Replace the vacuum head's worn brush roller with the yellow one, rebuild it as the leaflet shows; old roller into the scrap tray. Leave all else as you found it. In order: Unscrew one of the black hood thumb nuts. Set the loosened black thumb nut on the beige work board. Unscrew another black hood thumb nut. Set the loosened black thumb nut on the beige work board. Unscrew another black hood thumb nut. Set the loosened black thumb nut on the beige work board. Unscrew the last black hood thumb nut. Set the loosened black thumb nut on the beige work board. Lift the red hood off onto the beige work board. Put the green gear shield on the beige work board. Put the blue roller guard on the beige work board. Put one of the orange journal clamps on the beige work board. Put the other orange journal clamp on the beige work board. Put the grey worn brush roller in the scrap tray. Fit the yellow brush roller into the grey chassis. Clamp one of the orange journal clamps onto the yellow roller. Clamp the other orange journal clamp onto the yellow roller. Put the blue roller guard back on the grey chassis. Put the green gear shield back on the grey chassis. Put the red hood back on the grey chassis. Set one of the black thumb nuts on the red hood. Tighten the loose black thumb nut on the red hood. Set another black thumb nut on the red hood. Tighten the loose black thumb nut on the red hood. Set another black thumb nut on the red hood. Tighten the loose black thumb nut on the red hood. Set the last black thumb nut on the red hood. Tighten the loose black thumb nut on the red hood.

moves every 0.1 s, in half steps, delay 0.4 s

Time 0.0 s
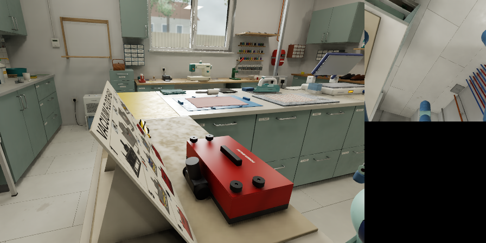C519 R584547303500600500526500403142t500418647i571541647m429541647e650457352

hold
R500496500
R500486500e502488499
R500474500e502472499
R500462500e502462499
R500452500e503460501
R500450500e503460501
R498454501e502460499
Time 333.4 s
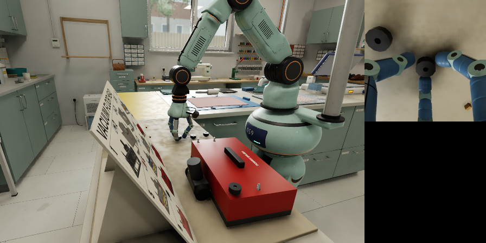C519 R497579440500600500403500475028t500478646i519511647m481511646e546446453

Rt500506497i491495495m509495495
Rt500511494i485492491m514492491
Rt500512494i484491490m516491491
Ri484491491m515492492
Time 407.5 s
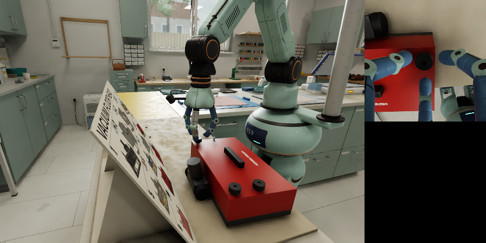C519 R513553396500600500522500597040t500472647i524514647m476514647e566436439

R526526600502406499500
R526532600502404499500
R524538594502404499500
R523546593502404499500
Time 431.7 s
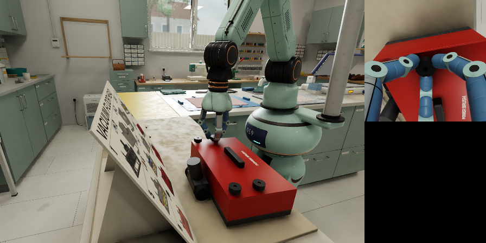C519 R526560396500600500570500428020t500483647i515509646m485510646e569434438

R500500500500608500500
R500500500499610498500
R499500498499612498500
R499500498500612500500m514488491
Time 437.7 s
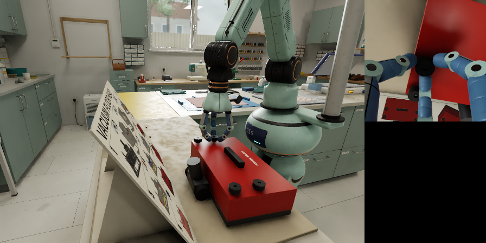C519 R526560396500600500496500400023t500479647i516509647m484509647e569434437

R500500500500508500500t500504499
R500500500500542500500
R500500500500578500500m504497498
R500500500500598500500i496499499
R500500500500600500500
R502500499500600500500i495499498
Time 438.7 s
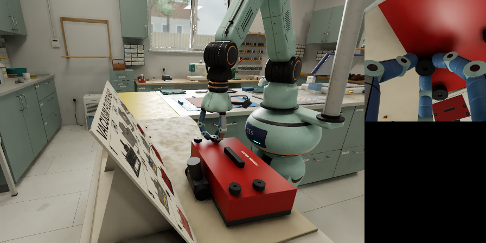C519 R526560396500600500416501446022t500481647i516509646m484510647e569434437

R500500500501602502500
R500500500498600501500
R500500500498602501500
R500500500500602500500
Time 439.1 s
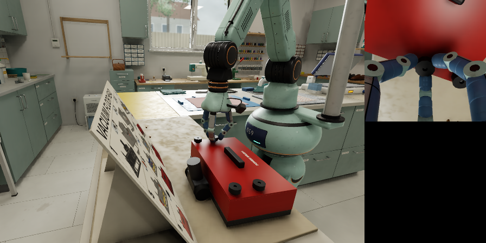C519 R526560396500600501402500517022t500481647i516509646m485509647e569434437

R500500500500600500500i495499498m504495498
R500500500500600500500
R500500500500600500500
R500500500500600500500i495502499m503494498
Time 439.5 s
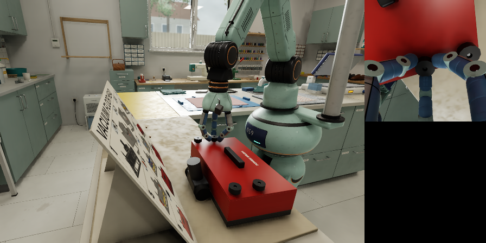C519 R526560396500600500433500574022t500481647i516509646m485510646e569434437

R502500499500594500500
R501500497500558500500i497501499
R499500498i497499499
Ri495498498
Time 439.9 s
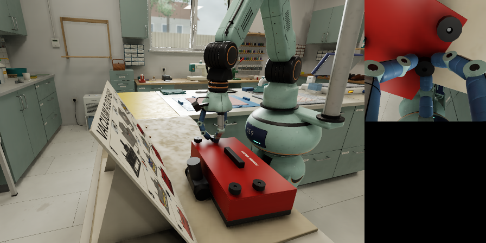C519 R526560396500600500511500599021t500481646i515510646m485511647e569434437

R498500501500500500500m505496498
R498500501500504500500m505497498
R500500500500528500500
R500500500500548500500
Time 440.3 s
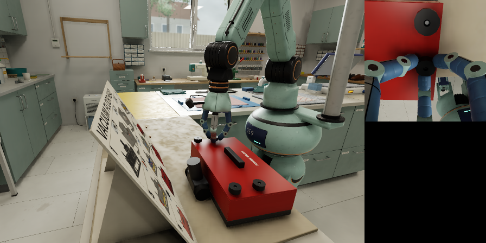C519 R526560396500600500527500596021t500481646i516510646m484508647e569434437

R498500501500534500500
R500500500500512500500i495500498m503496498
R500500500
hold
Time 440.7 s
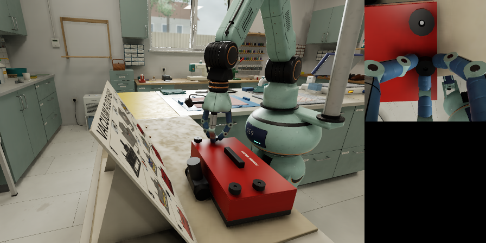C519 R526560396500600500548500588021t500481646i517508646m484509647e569434437

Rt500502499i496501499m503496498
Rt500501500i499500500m501499500
Rt500499500i501501500m499500500
Rt500497500i503502500m497501500
Rt500495500i504503500m496502500
Rt500484500i514509500m485508499
Rt500484500i514509500m485509500
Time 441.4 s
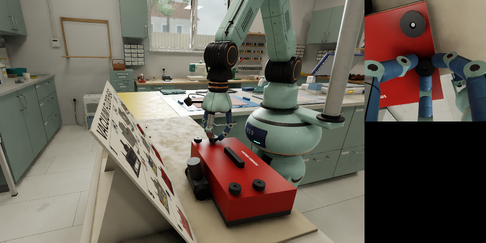C519 R526560396500600500550500587023t500480647i517508646m484510647e569434437

hold
Rm495503500
hold
hold
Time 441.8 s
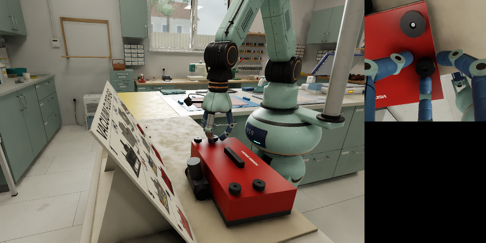C519 R526560396500600500550500587054t500464647i530517646m470517647e569434437

R500498500
R500494500
R500480500
R502462499
R510440502
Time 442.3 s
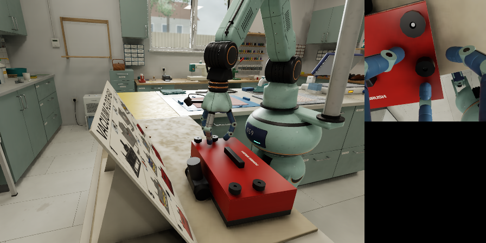C519 R526559396500600500550500587060t500462647i533519646m467519647e569434437

R521424508
R539422514
R555430515
R564442518
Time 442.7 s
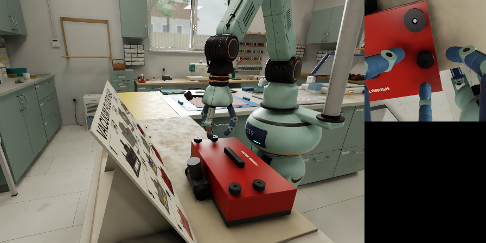C519 R527549396500600500550500587060t500462647i533519646m467519647e573431441

R564454518
R542472512
hold
hold
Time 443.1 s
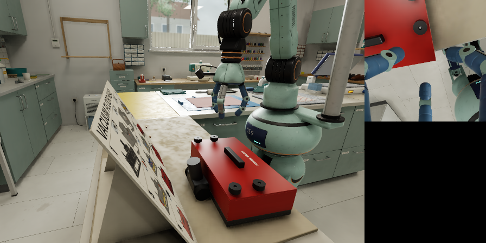C519 R539535400499600499550501587060t500462647i533519646m467519647e586423451

hold
R500500500
hold
hold
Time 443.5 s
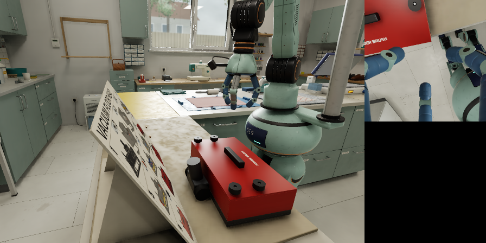C519 R543533401500600500550500587060t500462647i533519646m467519647e590421454

hold
hold
hold
hold
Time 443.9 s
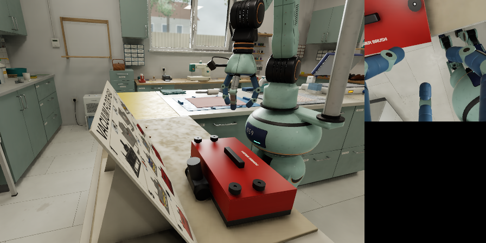C519 R543533401500600500550500587060t500462647i533519646m467519647e590421454

hold
hold
hold
hold
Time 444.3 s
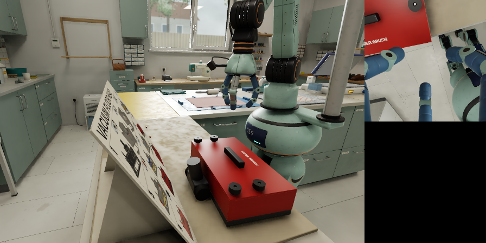C519 R543533401500600500550500587060t500462647i533519646m467519647e590421454

hold
hold
hold
hold
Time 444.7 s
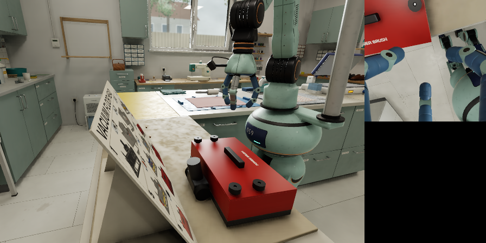C519 R543533401500600500550500587060t500462647i533519646m467519647e590421454

done
